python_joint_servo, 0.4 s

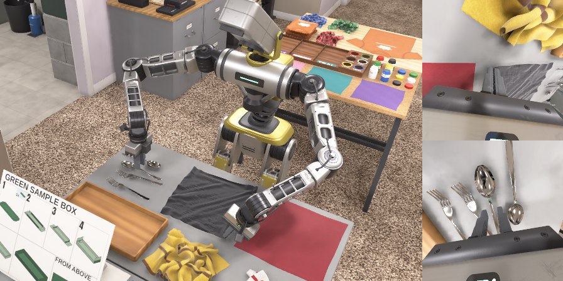R joints 65 60 -81 104 -105 81 -49, 420 -288 859, 0 0 -100, -100 -5 0, 22. L joints 63 35 -72 66 92 -72 23, 536 169 841, -1 -42 -91, -1 -91 42, 2. Torso joints 432. Base. Camera 1433 566 1952, -71 -38 -59, -50 86 5
right.servo_j([1.139, 1.046, -1.412, 1.808, -1.829, 1.414, -0.851])
right.gripper.move(0.022)
left.servo_j([1.097, 0.611, -1.258, 1.152, 1.613, -1.254, 0.404])
left.gripper.move(0.002)
torso.move(0.432)
base.move(0.000, 0.000, 0.000)

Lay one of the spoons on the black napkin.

right.servo_j([1.105, 1.032, -1.427, 1.781, -1.859, 1.371, -0.855])
left.servo_j([1.097, 0.611, -1.258, 1.151, 1.614, -1.254, 0.403])
left.gripper.move(0.000)
